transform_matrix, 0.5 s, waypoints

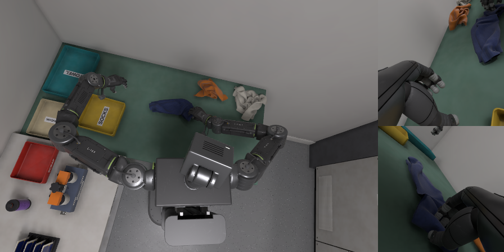R 449 -55 20, 27 28 -92, 65 66 39, 16, tips 13 25 104, 18 55 106, 3 52 106, -10 51 103, -23 54 92. L 553 347 132, 5 -7 -100, -54 84 -9, 45, tips 13 -10 104, 18 -68 105, 3 -68 105, -10 -68 102, -23 -70 92. Base. Camera 6 103 1213, 30 -11 -95, -2 -99 11
right matrix: -0.713 0.648 0.269 0.449 0.701 0.657 0.277 -0.055 0.003 0.386 -0.923 0.020; gripper: 0.016; thumb: 0.013 0.025 0.104; index: 0.018 0.055 0.106; middle: 0.003 0.052 0.106; ring: -0.010 0.051 0.103; little: -0.023 0.054 0.092
left matrix: -0.843 -0.536 0.047 0.553 -0.538 0.840 -0.074 0.347 0.000 -0.088 -0.996 0.132; gripper: 0.045; thumb: 0.013 -0.010 0.104; index: 0.018 -0.068 0.105; middle: 0.003 -0.068 0.105; ring: -0.010 -0.068 0.102; little: -0.023 -0.070 0.092
base: 0.000 0.000 0.000

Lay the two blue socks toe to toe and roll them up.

right matrix: -0.713 0.648 0.268 0.451 0.702 0.657 0.277 -0.053 0.003 0.385 -0.923 0.020; gripper: 0.000; thumb: 0.013 0.033 0.105; index: 0.018 0.043 0.105; middle: 0.003 0.041 0.105; ring: -0.011 0.040 0.102; little: -0.023 0.044 0.092
left matrix: -0.836 -0.547 0.047 0.553 -0.549 0.833 -0.070 0.347 0.000 -0.084 -0.996 0.132; index: 0.017 -0.069 0.105
base: 0.001 0.000 0.000
